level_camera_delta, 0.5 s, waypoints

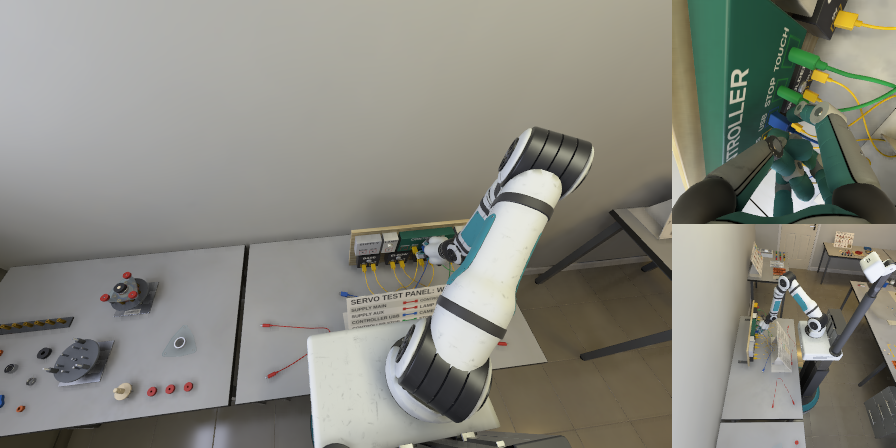R 355 894 534, -9 86 51, -52 40 -76, 26, tips 0 32 88, 19 -7 146, -7 -8 127, -13 16 146, 18 4 104. Base. Camera 1875, 0 80 60, 100 0 0

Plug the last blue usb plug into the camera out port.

R482466483501492499505t500496512i500501501m494490484r501501501l502502489 B500500500
